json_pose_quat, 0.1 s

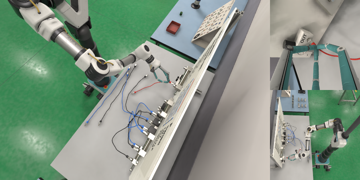R 649 134 125, 82 2 -57, -57 -2 -82, 1, tips 0 1 195, 4 9 198, -5 8 198. Base. Camera 709 -396 1038, -22 33 -92, 81 59 2
{"arm": {"position": [0.649, 0.134, 0.125], "rotation": [0.332, -0.636, 0.617, -0.323], "gripper": 0.001, "thumb": [0.000, 0.001, 0.195], "index": [0.004, 0.009, 0.198], "middle": [-0.005, 0.008, 0.198]}, "base": [0.000, 0.000, 0.000]}

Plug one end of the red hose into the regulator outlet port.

{"arm": {"position": [0.646, 0.132, 0.127], "rotation": [0.335, -0.632, 0.617, -0.328], "gripper": 0.016, "thumb": [0.000, 0.009, 0.192], "index": [-0.015, -0.009, 0.188], "middle": [0.014, -0.009, 0.188]}}
